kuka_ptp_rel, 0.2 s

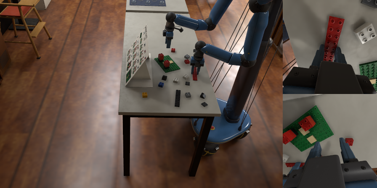R joints -10 14 96 0 -110 7, 507 -141 116, 0 0 -100, 5 -100 0, 52. L joints -32 -13 108 0 -95 114, 314 72 15, 0 0 -100, 99 -12 0, 31. Torso joints 746. Base. Camera 777 1620 1203, -4 -74 -67, -100 2 4

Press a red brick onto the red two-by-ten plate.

R: PTP_REL {A1 3.79, A2 -4.74, A3 3.89, A4 0.15, A5 1.12, A6 2.48}
L: GRIP(0.0)
